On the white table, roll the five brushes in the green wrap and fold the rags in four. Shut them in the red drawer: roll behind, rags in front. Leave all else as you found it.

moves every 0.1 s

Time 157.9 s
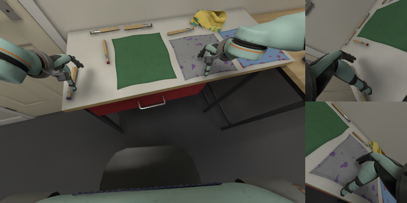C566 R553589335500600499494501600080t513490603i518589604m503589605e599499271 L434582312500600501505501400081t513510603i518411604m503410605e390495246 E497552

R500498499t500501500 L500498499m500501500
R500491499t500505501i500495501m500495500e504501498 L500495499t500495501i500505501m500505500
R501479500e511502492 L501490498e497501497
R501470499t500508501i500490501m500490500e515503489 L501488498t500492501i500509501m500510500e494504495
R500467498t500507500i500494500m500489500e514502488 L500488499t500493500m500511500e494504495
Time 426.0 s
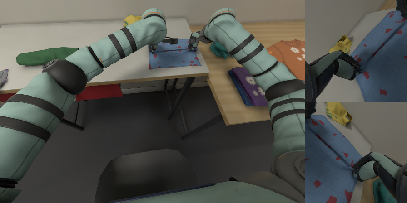C564 R550595372499600502489498599000t514538602i516550604m504549604e602569293 L503595365500600503510503401000t514463602i518451605m503454604e445559295 E492550

R499499500 L499498500m501508496
R499494500 L499494500
R499490499 L499490499
R499486498 L498487498
R498482497i501478490 L497483497
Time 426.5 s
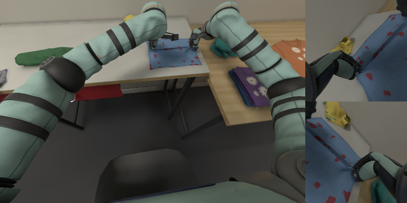C564 R550591371499600502489498599000t514538602i516550605m504548604e602566292 L503590364500600502510503401000t514462602i518450605m504454604e445557294 E492550

R498479497 L497479498m500508496
R498479499 L498478499
R498480501t503526485 L498479499t503474484
R497478501m500490496 L498479498i499524488
R496478500 L498478497
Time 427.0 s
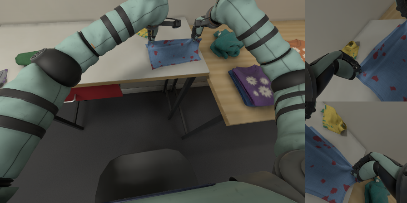C564 R549580371499600502489498599000t514538602i516550605m504547604e601561295 L502579364500600502510502401000t514462602i517450605m503455604e445552295 E492550

R492479499i500477489 L493478498
R487479499t504527484 L487479500m501508496
R484479500m501490495 L484479500
R483479500 L484480499e490488501
R483479499 L483480499
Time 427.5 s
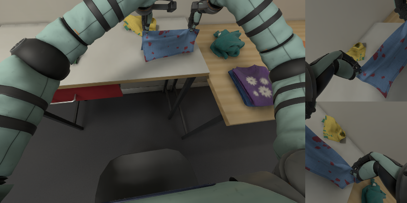C564 R542569372499600501489498599000t516537602i519550605m504547605e596555300 L495569365500600503510503401000t514463602i517450605m503455604e440547296 E492550

R482480499 L480480499
R476487500501499500500 L474487500500499500500
R469494501502499500500e475502512 L467494500501499501500
R466496501502499500500m500489494 L464497499
R466496500 L464497497501499500500
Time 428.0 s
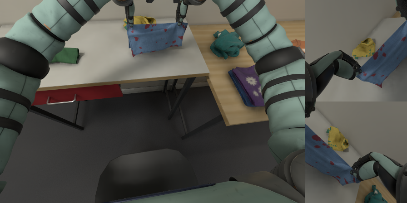C564 R527565373499600503488497599000t516537602i519550605m504547605e586553306 L479564365499600504511504401000t514463602i517450605m503455604e429546295 E492550

R466496499502499500500 L465496497502499500500
R466497498 L466496497
R471499497502500500500 L471498497501499500500
R475501497503500501500 L476501498502500501500
R477503497 L478503498502500501500
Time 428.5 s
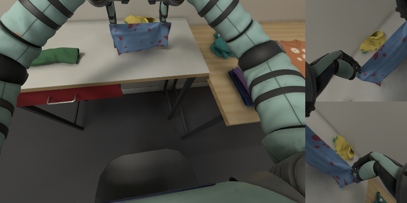C564 R511565373499600507487493599000t516537602i519550605m504547605e574552310 L463564365498600508512508401000t514463602i517450605m503455604e415548291 E492550

R478503498502500501500 L478504498502500500500
R477502498503500500500 L477504498502500500500
R478501498503499500500 L478503498502500501500
R487500498 L486500498
hold
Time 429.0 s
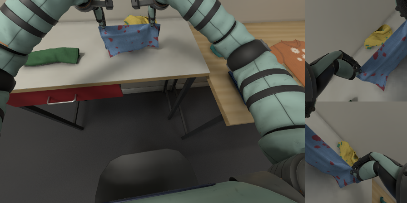C564 R501567373499599510487490599000t516537602i519550605m504547605e567553311 L454566364498599511512511401000t514463602i517450605m503455604e407551287 E492550

R501499499 L501498499
hold
hold
hold
L501499499
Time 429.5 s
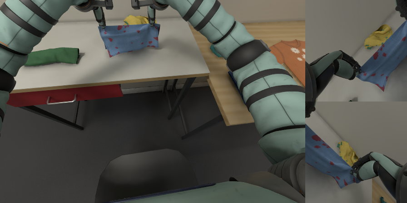C564 R501567373498599510487490599000t516537602i519550605m504547605e566553311 L454566365498599511512511401000t514463602i517450605m503455604e407551287 E492550

hold
hold
L501498498
hold
hold
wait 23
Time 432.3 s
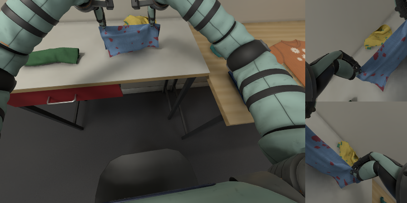C564 R501567373498599510487490599000t516537602i519550605m504547605e566553311 L454566365498599511512511401000t514462602i517450605m503455604e407551287 E492550

hold
hold
hold
hold
hold
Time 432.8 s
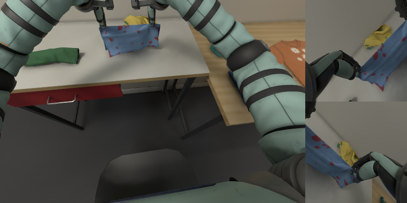C564 R501567373498599510487490599000t516537602i519550605m504547605e566553311 L454566365498599511512511401000t514463602i517450605m503455604e407551287 E492550

hold
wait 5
R501499492502500500500 L501499493502500500500
R502500486504500501500 L502500488504500500500
R502501484504500501500 L502501485505500500500
R502501484504500500500 L502501483504500501500
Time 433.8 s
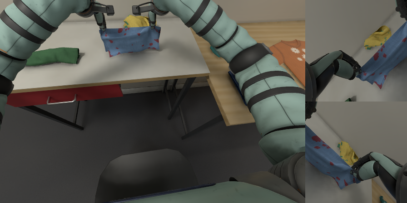C564 R502567368497599515487485598000t516538602i519550605m504547605e570555310 L455567361498599516512516402000t514463602i517450605m503455604e404553285 E492550

R501500485505500500500 L503501484504500501500
R502500486505500501500 L502502485504500501500
R503505485504500501500 L501505485505500501500
R503509483504500501500i497476488 L501510484505500500500
R502511483505500501500 L502511484505500500500
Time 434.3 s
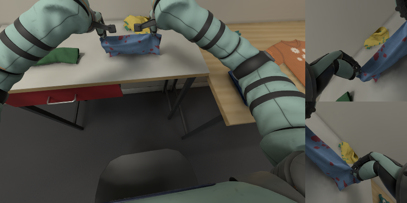C564 R503570361496597524487476596000t516538602i519550605m504547605e575560308 L455570353496597525512525404000t514462602i517450605m503455604e399558281 E492550

R502511483505500500500 L502511485505500501500
R502511484505500500500 L502511485505500501500
R502511484505500501500 L502510485504500501500
R502512484504500501500 L502510485504500501500
R502513485504500500500 L503512485504500501500
